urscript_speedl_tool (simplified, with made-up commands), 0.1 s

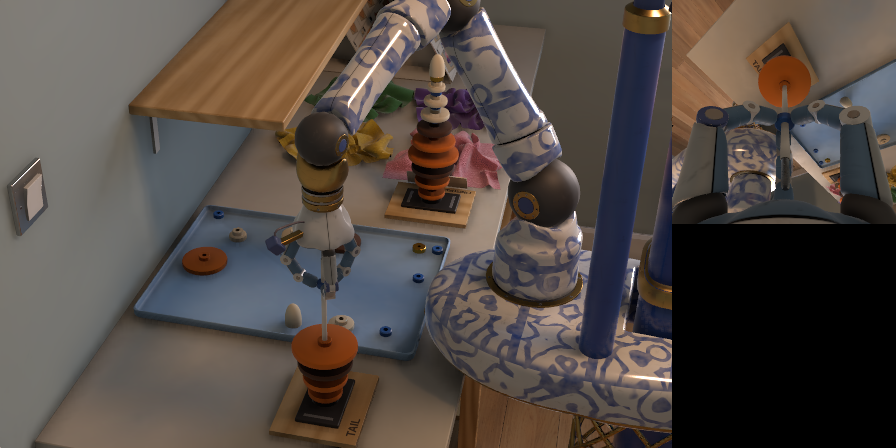R -25 943 1311, 0 100 0, -20 0 98, 19, tips 0 -17 132, 15 8 133, -15 8 133. Base. Camera 1184, 0 54 84, 100 1 0

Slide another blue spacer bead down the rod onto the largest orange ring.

speedl(in_tool([0.000, 0.000, 0.000, 0.00, 0.00, 0.00]), a=5)
rq_move(215)
set_thumb([0.000, -0.011, -0.003])
set_index([0.011, 0.003, -0.003])
set_middle([-0.011, 0.008, -0.003])
set_base([0.000, 0.000, 0.00])
